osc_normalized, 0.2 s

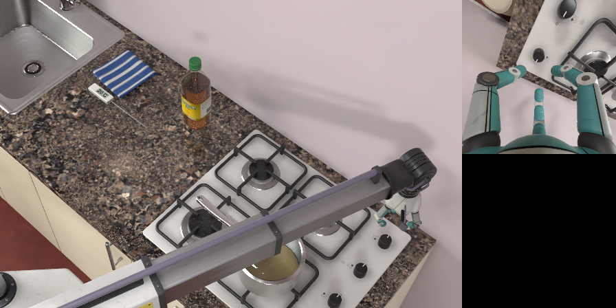R 940 385 136, 0 0 -100, -71 70 0, 48, tips 0 -33 147, 27 16 147, -28 16 147. Camera 418 -491 1686, 5 58 -81, 100 -6 2

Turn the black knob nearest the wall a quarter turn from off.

[0.000, -0.003, -0.125, 0.000, 0.000, 0.000, 0.32, 0.000, 0.000, 0.000, 0.000, 0.000, 0.000, 0.000, 0.000, 0.000]
